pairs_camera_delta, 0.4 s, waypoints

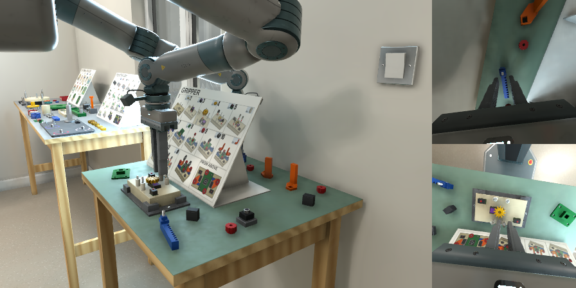R -150 67 913, 0 97 25, -56 -21 80, 18. L 74 30 1202, 0 97 26, -54 22 -82, 30. Base. Camera 367, 0 -97 -25

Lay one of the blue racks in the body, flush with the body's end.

R: position x=+10 y=-29 z=-31 rotation rx=-0.1 ry=+7.6 rz=+2.1 grip=+12 | L: position x=+0 y=+8 z=+2 grip=-22 | base forward=+0 left=+0 turn_left=+0.0
